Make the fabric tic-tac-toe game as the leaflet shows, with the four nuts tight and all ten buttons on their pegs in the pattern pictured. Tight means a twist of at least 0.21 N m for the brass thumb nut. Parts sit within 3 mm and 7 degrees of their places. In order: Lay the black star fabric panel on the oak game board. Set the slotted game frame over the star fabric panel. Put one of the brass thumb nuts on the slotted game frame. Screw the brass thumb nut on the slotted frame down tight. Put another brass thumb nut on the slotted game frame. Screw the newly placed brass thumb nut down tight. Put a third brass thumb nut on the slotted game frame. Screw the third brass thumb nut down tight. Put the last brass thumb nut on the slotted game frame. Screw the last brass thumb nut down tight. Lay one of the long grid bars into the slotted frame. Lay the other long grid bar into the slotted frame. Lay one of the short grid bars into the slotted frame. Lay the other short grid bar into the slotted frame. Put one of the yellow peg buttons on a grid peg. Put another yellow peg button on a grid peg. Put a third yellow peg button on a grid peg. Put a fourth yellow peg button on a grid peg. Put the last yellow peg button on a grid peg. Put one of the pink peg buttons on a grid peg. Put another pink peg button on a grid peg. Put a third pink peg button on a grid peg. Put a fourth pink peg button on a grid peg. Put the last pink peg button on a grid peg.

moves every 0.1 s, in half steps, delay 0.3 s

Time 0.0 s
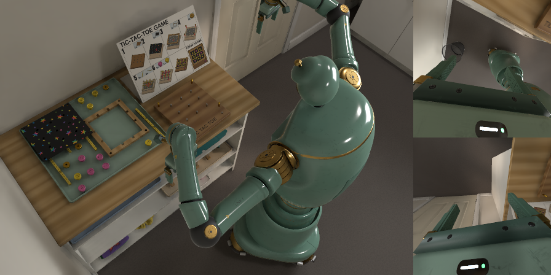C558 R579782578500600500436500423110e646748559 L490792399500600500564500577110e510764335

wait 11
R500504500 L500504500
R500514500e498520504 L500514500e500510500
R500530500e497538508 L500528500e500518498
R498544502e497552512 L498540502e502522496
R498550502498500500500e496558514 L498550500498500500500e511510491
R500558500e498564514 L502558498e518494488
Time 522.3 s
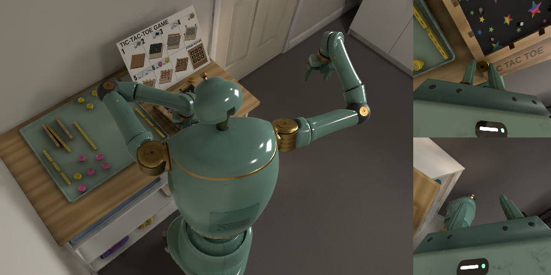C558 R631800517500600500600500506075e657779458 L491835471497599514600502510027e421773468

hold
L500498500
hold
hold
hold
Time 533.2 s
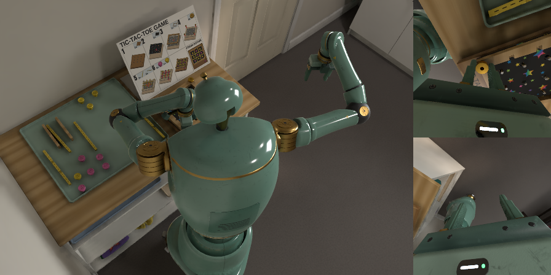C558 R632800517500600500600500506075e657779458 L491836471500600500489500599027e426812464

L500498500500562500500
L500498500500530502500
L500498500500508500500
hold
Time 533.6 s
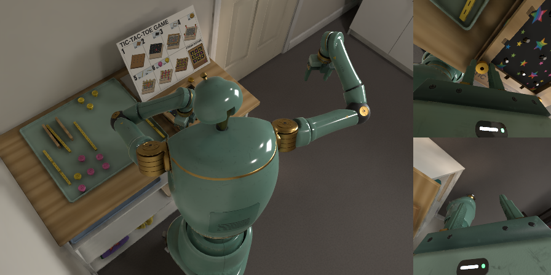C558 R631800517500600500600500506075e657779458 L491836471500600500545500589027e427815463

hold
L500500500500500500515
hold
hold
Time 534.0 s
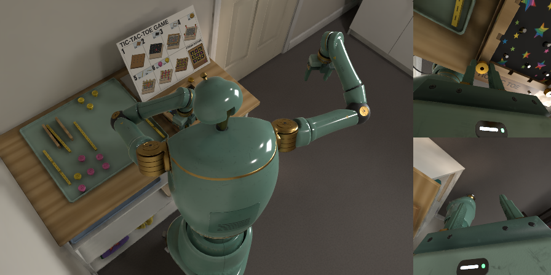C558 R631800517500600500600500506075e657779458 L491836471500600500557500582027e427814463

L500498498
hold
hold
hold
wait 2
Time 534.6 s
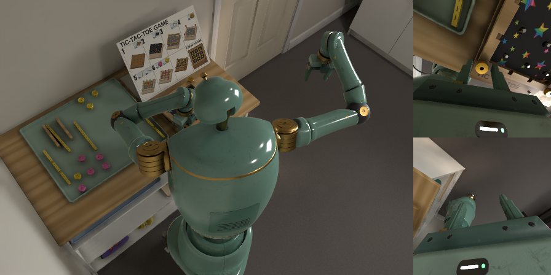C558 R631800517500600500600500506075e657779458 L491836471500600500557500582042e427814463

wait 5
L500500498500486500500
L500500498500462500500
L500498498500442500500
L500498500500436500500
L500500500500436500500
L500500498500438500500
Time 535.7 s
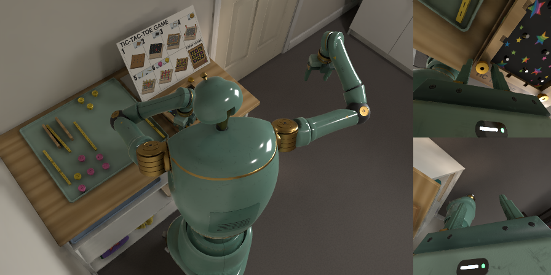C558 R631800517500600500600500506075e657779458 L491836471500600500541500591042e427814463

L500498498500438500500
L500498498500438500500
L500498500500438500500
L500498500500438500500
